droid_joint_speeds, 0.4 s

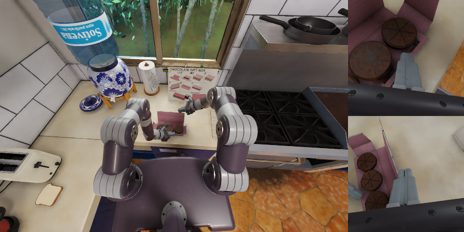R joints 5 41 48 62 77 46 40, 541 -73 130, 26 68 -69, 94 -35 1, 0. L joints -10 55 46 87 128 54 -9, 393 -11 21, 29 -69 -66, -92 -39 0, 0. Torso joints 893. Base. Camera 8 -3 856, 55 -2 -83, -4 -100 0

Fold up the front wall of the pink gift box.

[0.03, 1.05, -0.72, -0.78, -0.40, 0.16, 0.56, 0.95, 0.00, -0.02, 0.02, 0.02, 0.02, 0.01, -0.02, 1.00, 0.000, 0.000, 0.000, 0.000]
